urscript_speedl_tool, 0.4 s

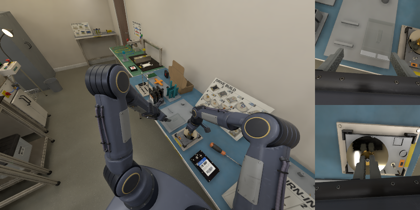R 242 681 391, 0 100 0, -78 0 -63, 8. L 50 609 485, 49 76 42, 65 0 -76, 101. Camera 735, 0 71 70, 100 0 0

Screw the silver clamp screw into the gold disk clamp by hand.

speedl(in_tool([-0.002, 0.000, 0.000, -0.01, -0.02, 1.98]), a=5) # right
rq_move(255) # right
speedl(in_tool([0.000, 0.000, 0.000, 0.00, 0.00, 0.00]), a=5) # left
rq_move(20) # left
